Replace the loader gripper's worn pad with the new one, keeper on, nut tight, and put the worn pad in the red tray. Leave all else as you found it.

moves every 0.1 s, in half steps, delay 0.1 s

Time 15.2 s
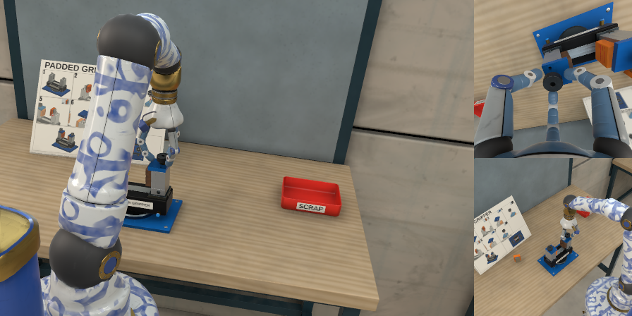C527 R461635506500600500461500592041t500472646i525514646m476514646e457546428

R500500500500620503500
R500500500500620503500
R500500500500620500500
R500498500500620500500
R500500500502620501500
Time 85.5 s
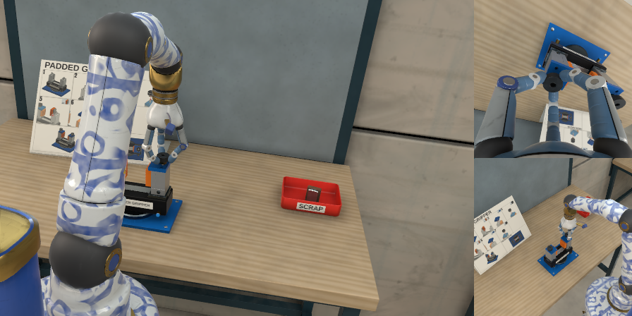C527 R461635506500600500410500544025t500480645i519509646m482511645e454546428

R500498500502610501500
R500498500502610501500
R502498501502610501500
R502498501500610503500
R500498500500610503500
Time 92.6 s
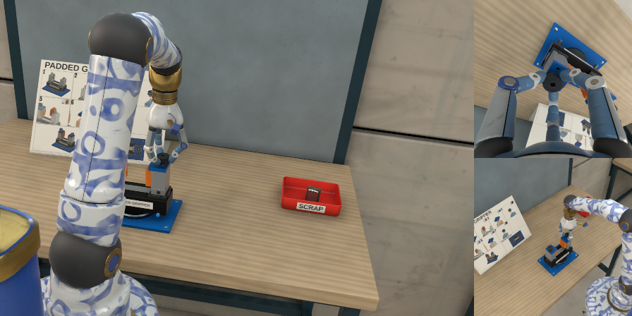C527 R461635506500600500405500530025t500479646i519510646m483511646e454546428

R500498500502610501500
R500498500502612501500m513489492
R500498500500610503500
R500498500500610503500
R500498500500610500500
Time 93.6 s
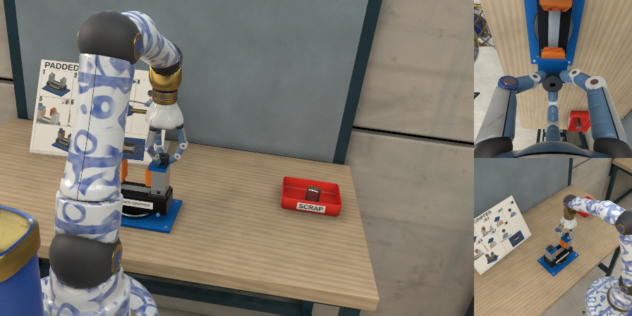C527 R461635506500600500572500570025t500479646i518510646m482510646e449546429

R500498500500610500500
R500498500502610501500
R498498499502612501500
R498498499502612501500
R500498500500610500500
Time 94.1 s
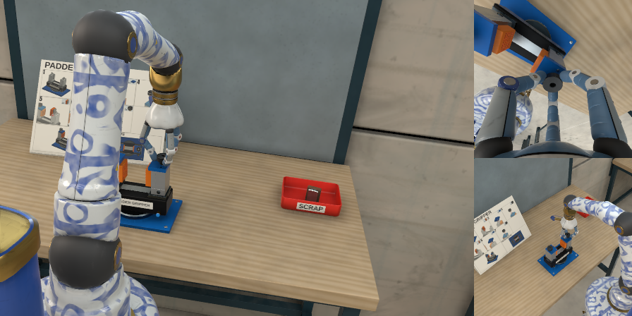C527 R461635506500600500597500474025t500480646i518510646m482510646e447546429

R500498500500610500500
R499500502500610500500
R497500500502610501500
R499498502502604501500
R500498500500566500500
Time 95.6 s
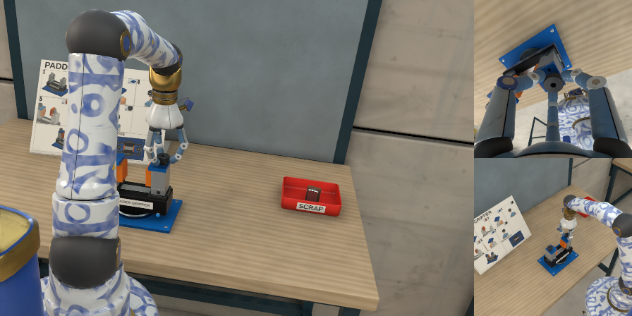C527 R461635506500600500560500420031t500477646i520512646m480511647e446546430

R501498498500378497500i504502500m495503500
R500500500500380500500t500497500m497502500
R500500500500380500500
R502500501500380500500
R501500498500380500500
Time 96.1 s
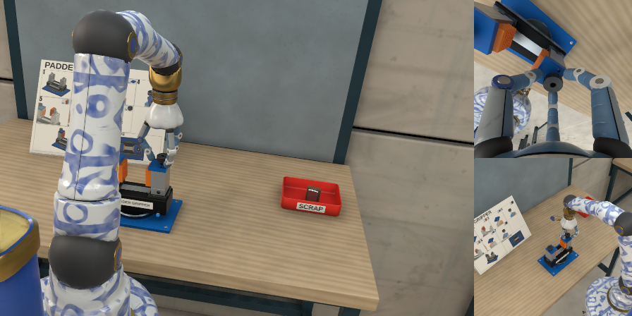C527 R461635506500600500598500520040t500472646i524514646m475514647e448546429

R501500498498380499500
R500498500500380497500
R499498502500380500500
R500500500500380500500
R502500501498380499500
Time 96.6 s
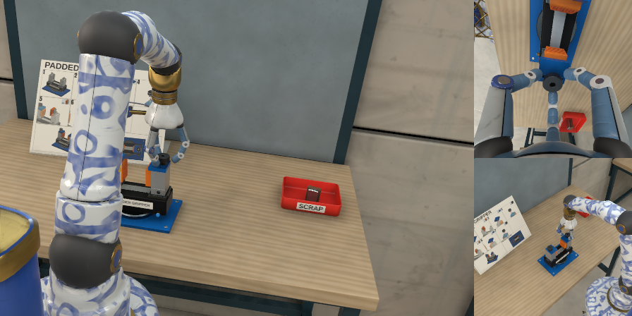C527 R461635506500600500525500597040t500472646i524514646m475514647e451546429

R500500500498380499500
R500500500500380500500
R501500498500380500500
R500500500500380497500
R500500500500380497500
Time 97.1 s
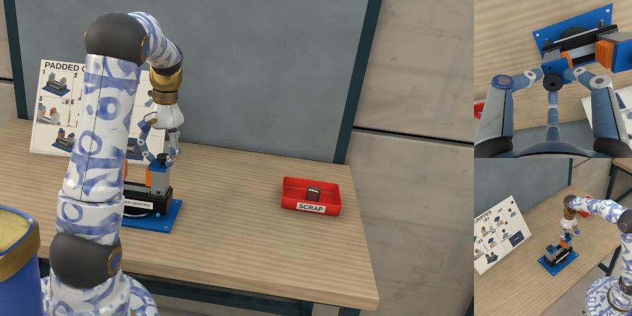C527 R461635506500600500424500565040t500472646i524514646m475514647e453546429

R500500500498380499500
R500500500498380499500
R500500500500380500500
R498498499500380500500
R500498500498380499500
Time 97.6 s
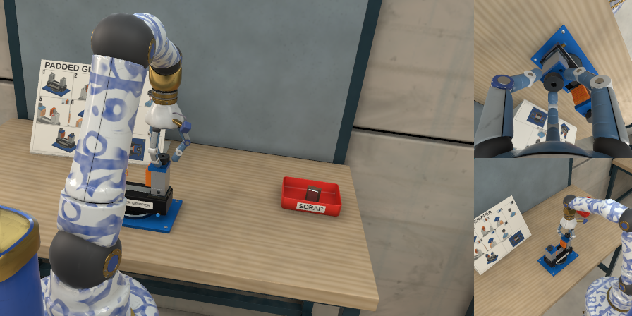C527 R461635506500600500408500460040t500472646i524514646m475514647e456546428

R500500500500388497500
R500500500500428500500
hold
hold
hold
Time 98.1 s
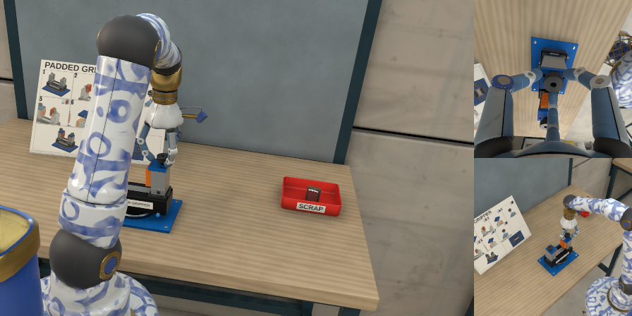C527 R461635506500600500452500412040t500472646i524514646m475514647e457547428

R501500498500504500500t500505500i496498500m505497500
R500500500500508500500t500510500i491495500m510495500
R500500500500516500500t500502499i497498499m503498499
R500500500500524500500t500506498i491495497m509495497
R500500500500534500500t500509496i487493493m513493493
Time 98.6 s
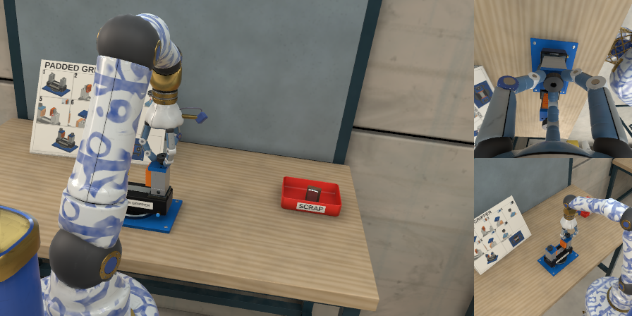C527 R461635506500600500444500417029t500477646i520511646m481511647e457547428

R500498500500548500500t500509497i488494495m512493494
R500498500502574501500t500506498m510493495
R500498500502598501500
R500498500500608500500t500507497i487494494m511492494
R499498502500612500500t500509496i486494493m513491493
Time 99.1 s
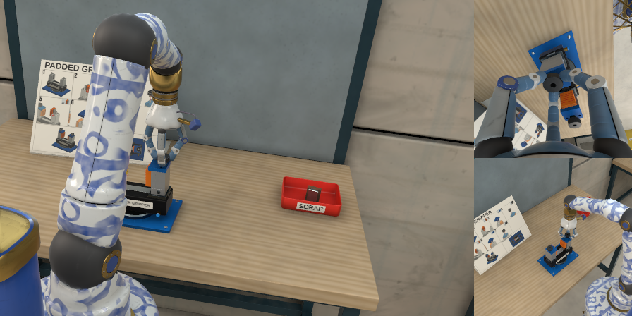C527 R461635506500600500405500468026t500480645i519510646m482511646e455546428

R499498502502612501500t500510495i484493492m514490492
R500498500502612501500t500510496
R500498500502610501500
R500498500500610503500
R502498501500610503500
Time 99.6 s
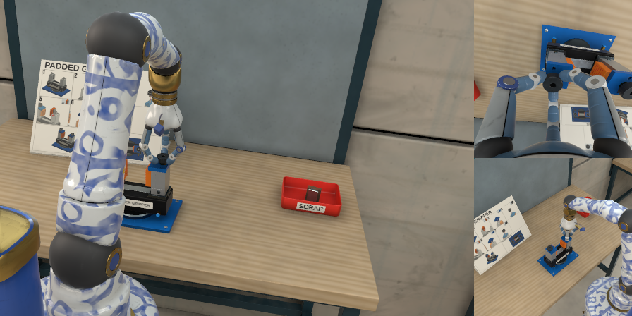C527 R461635506500600500424500565025t500480645i519509645m482511646e453546428

R502498501500612500500
R500498500500612500500
R500498500502612501500
R500498500502610501500
R500498500502610501500
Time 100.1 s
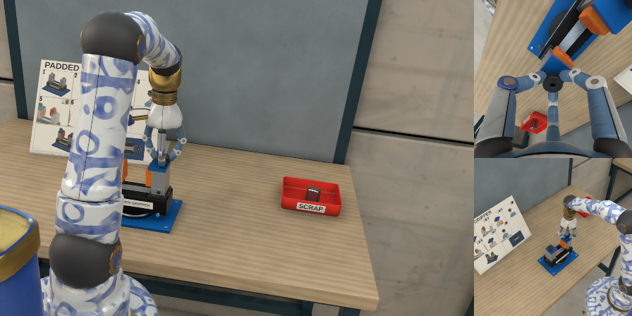C527 R461635506500600500517500598025t500480645i519509645m482511646e450546429

R500498500502612501500
R500498500502612501500i485494493
R500498500502610501500
R500498500500610500500
R500498500499610502500
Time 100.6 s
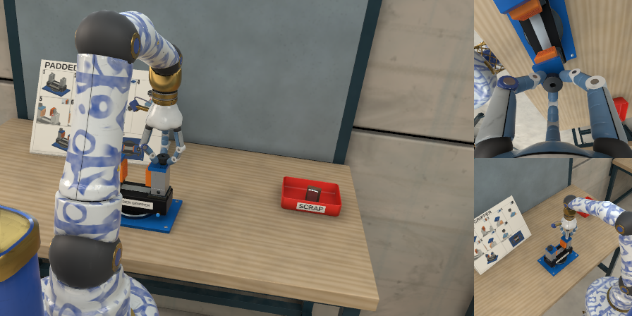C527 R461635506500600500593500536025t500480645i519510645m482511646e448546429

R500498500502612501500
R500498500502612501500
R500498500500610500500
R500500500500610500500
R498500499500610500500
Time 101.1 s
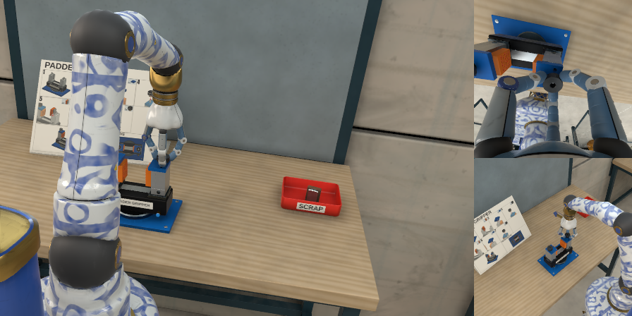C527 R461635506500600500578500438025t500480645i518510646m482511646e446546430

R498498499500612500500
R500500500500604500500
R500500500500564500500
R500498500500524500500
Rt500508496i487495494m512492494
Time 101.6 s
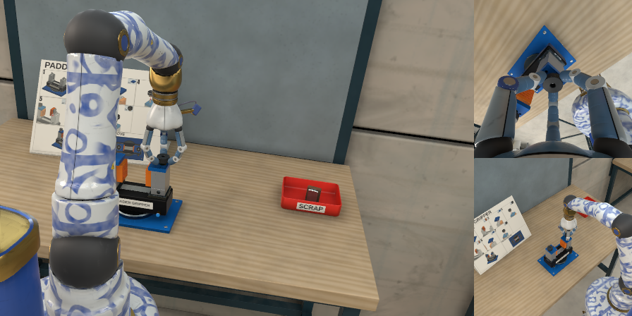C527 R461635506500600500510500400025t500480645i518510646m482511646e444546430

Rt500506498i489497496m509494496
hold
hold
Rt500507497
R497498500
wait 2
R498498499500492500500t500505498i491496496m508494496
R498498499500482500500t500502499i497499499m503498499
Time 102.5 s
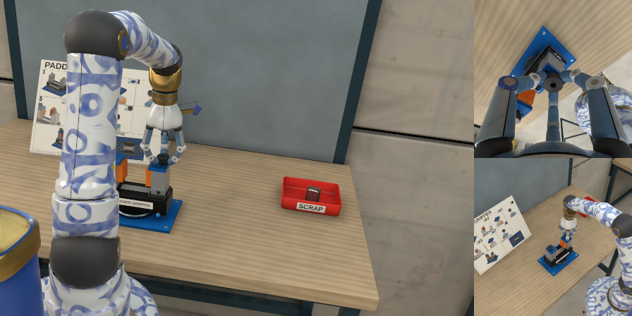C527 R461635506500600500511500401026t500480646i519511646m482511646e444546430

R498498499500462500500t500499500i501500500m500501500
R500498500500440500500t500499500i501501500m499501500
R500498500500414500500t500498500i501501500m498502500
R500500500500392500500t500498500i502501500m498502500
R501500498500382500500t500496500i504502500m496503500
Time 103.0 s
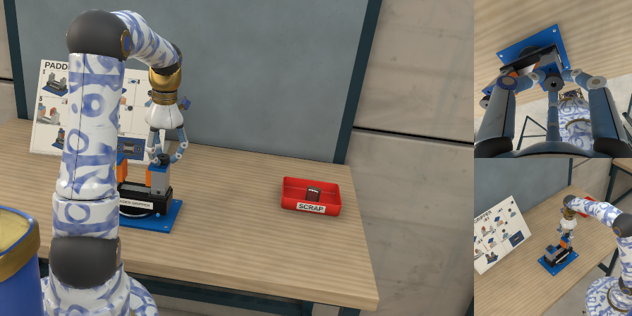C527 R461635506500600500569500427031t500477646i521512646m479512646e446546430

R500500500500378500500t500495500i504502500m496502500
R500500500500380497500
R500500500500380497500t500497501
R501498498500380500500
R502498501500380500500
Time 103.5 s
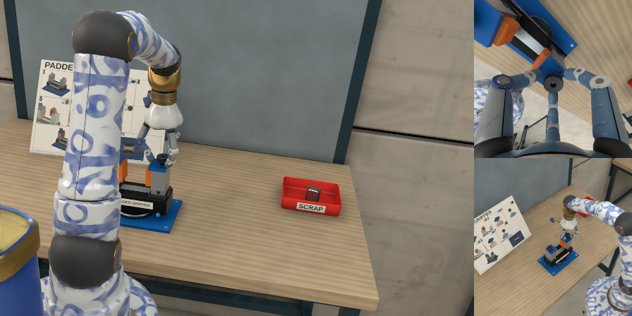C527 R461635506500600500595500531041t500471647i524514646m476514647e448546429

R502500501500380500500
R500500500498380499500
R501500498498380499500
R500500500498380499500
R500500500500380500500
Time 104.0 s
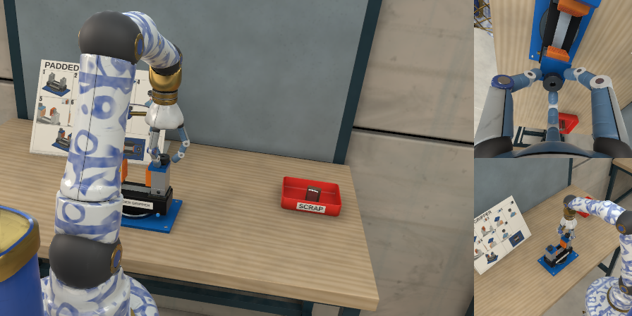C527 R461635506500600500514500599041t500471647i524514646m476514647e451546429

R500498500500378500500
R500498500501380498500
R500500500500380497500
R500500500498380499500
R500500500498380499500
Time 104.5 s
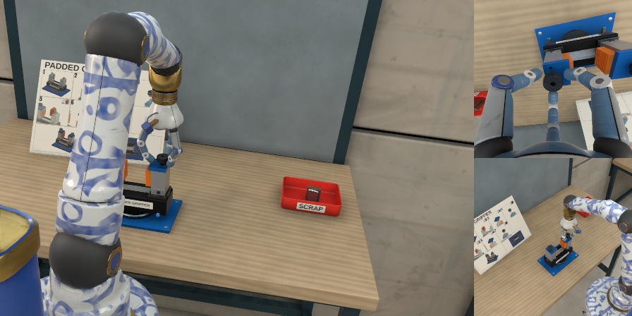C527 R461635506500600500417500556041t500471647i524514646m476514647e453546429

R500500500498380499500
R498500499498380499500
R500500500500380500500
R500500500500380500500
R500500500501380498500
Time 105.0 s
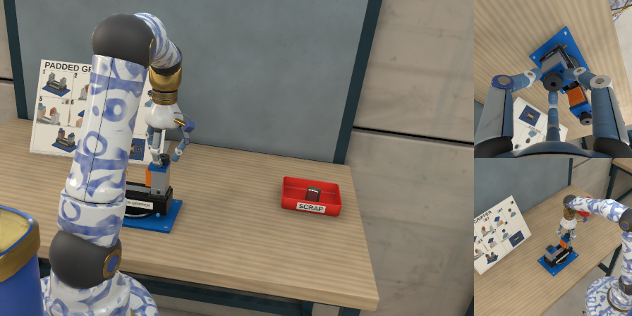C527 R461635506500600500414500450041t500471647i524514646m476514647e456546429

R500500500500388497500
R500498500498428499500
hold
hold
R501500498
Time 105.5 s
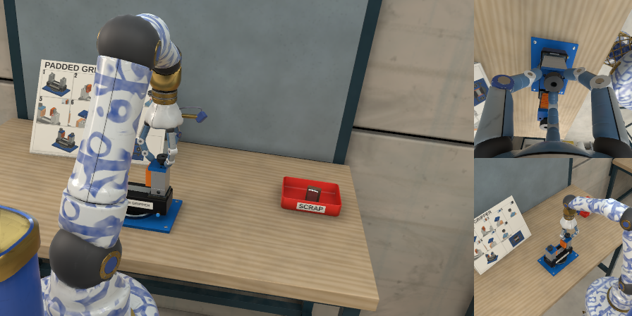C527 R461635506500600500452500412041t500471647i524514646m476514647e457547429

hold
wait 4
R501500498500504500500t500506500i495497500m505497500
R501500498500508500500t500512500i491495500m509494500
R500500500502514501500t500503499i496498499m504498499
R499500502502522501500t500508497i489494496m511494496
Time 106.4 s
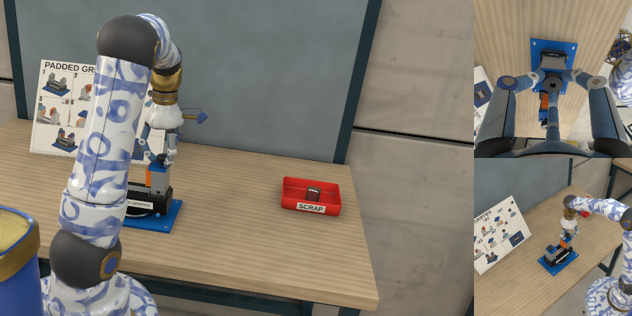C527 R461635506500600500447500415028t500479647i519511647m481512647e457547428

R500500500500534500500t500512494i484491492m516490492
R500500500500550500500t500514494i482490491m517489491
R500498500500574500500
R500498500500594500500i482491491m516489491
R502500501502604501500t500514493i481490489m518488489
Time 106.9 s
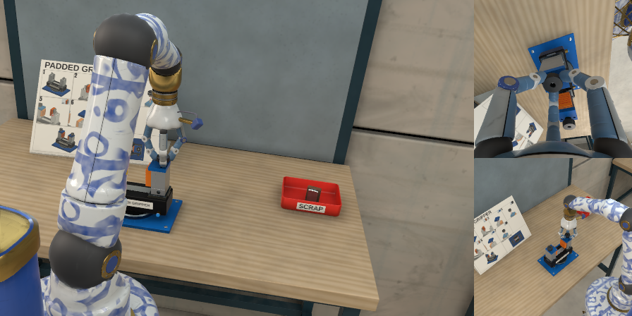C527 R461635506500600500410500457025t500480646i518510646m483512646e456546428

R502498501502608501500
R502498501502608501500t500514494
R502498501500608500500m517487489
R500498500500606500500
R502498501500606503500
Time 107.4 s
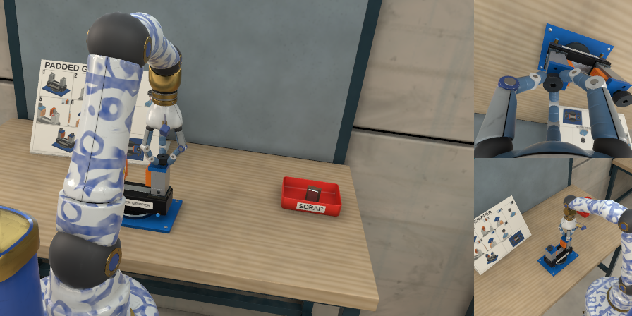C527 R461635506500600500415500553025t500480646i518509646m483512646e453546429

R502498501502606501500i480491490m517487490
R502500501502606501500
R502498501502606501500
R502498501502608501500
R500500500500608500500
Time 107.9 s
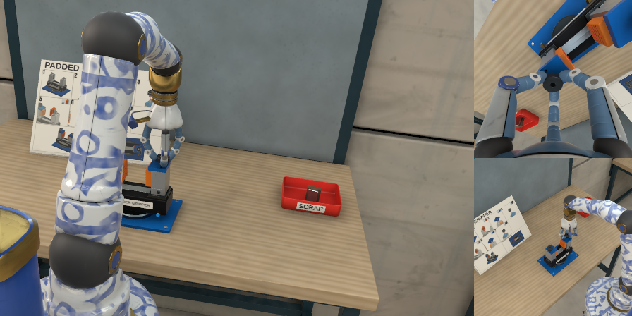C527 R461635506500600500498500600025t500480646i518510646m483511646e451546429

R500500500500608500500
R502500501502606501500
R503498500502606501500
R501500498502608501500
R500500500502604501500
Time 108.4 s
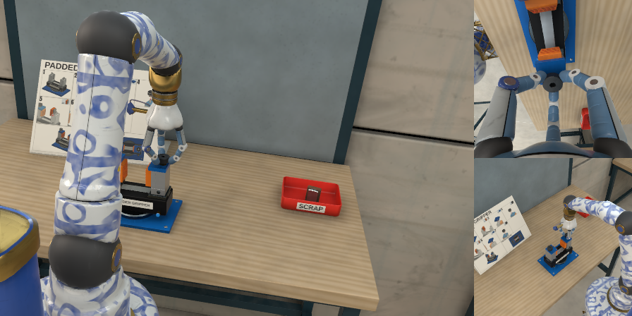C527 R461636506500600500583500556025t500480646i518510646m483511646e449546429

R500498500500588500500
R500500500500570500500m516486489
R500500500500562500500
R500498500502562501500
R500500500502562501500i479493489m515485490
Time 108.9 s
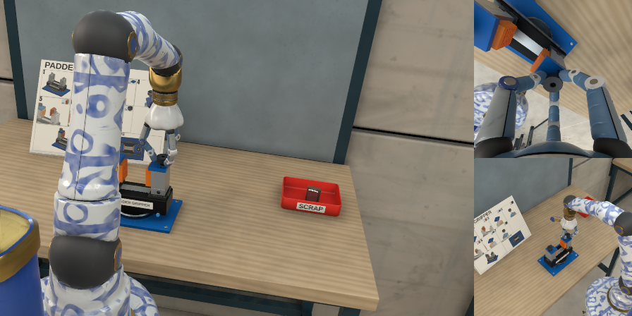C527 R461636506500600500600500490025t500480646i519508646m484512646e448546429

R500500500500562500500
R500498500500560500500
R502498501500558500500i477496489m512482490
R502498501500546500500
R500500500500500500500i476498489m510480491
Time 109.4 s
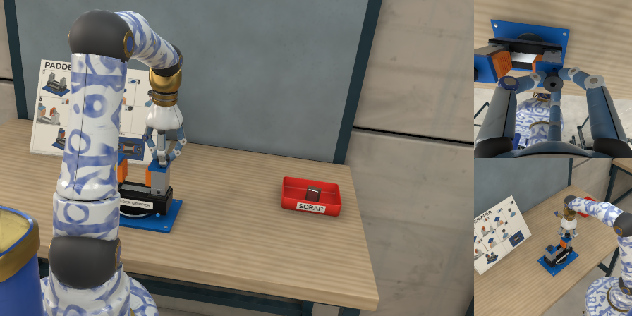C527 R461636506500600500582500443025t500480646i520506646m486515645e446546430

hold
Ri475498489m510479491
hold
Rt501515493i476498489m510479490
Rt501514493i477496489m511480490
Rt500507497i489498496m506492496
R500498500t500499500i500499500m500500501
R500494500i501500500m499500500
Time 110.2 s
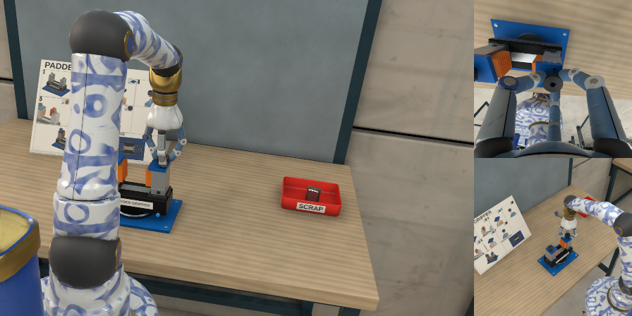C527 R461635506500600500586500450026t500479646i520508646m485514646e447546429

R500492500t500499500i501501500m498500500
R500486500t500498499i501502499m498500499
R500480500t500497500i502502500m497501500
R500470494t500491500i507506500m490503500
R499458486t500486501i511509501m485505501
